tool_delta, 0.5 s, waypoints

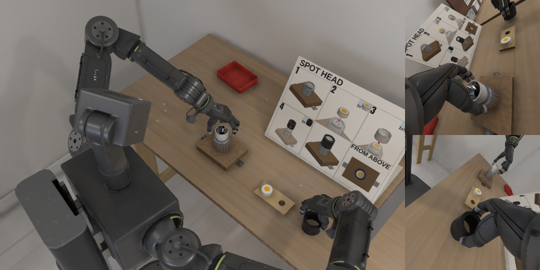R 268 1104 610, 0 100 0, -62 0 79, 48, tips 13 8 105, 20 70 105, 5 68 105, -8 36 47, -18 35 43. L 16 1053 912, 0 100 0, -100 0 3, 63, tips 13 -1 105, 20 -77 105, 5 -78 105, -8 -34 55, -18 -33 50. Base. Camera 1156, -3 76 65, 100 5 0

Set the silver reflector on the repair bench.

R500500500500500500485t501522497i499490499m500488497r500499500l500500500 L500500500500500500483t500493500i500510500m500510500r500500500l500500500 B500500500
